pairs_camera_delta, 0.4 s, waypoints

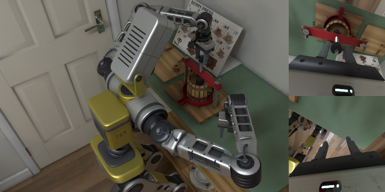R 356 165 1252, 9 69 72, 96 13 -24, 58. L 271 -175 1433, 9 69 72, -54 -57 62, 44. Base. Camera 1198, -9 -69 -72

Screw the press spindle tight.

R: position x=+0 y=+1 z=+0 | L: position x=+1 y=+0 z=-1 rotation rx=-4.3 ry=-34.9 rz=-36.4 | base forward=+0 left=+0 turn_left=+0.0
